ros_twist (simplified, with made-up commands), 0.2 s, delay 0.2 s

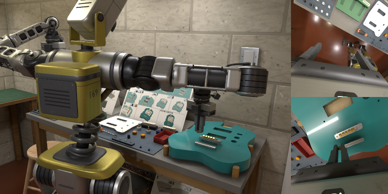R 302 -356 108, 0 0 -100, -42 -91 0, 10. L 305 370 322, 0 0 -100, 0 -100 0, 110. Base. Camera -687 -487 503, 90 34 -26, 36 -93 1

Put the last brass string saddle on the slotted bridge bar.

right_twist: {linear: {x: 0.006, y: -0.095, z: 0.001}, angular: {x: 0.02, y: -0.02, z: -1.69}}
right_gripper: {position: 0.000}
left_twist: {linear: {x: 0.000, y: 0.000, z: 0.000}, angular: {x: 0.00, y: 0.00, z: 0.00}}
left_gripper: {position: 0.110}
cmd_vel: {linear: {x: 0.000, y: 0.000}, angular: {z: 0.00}}
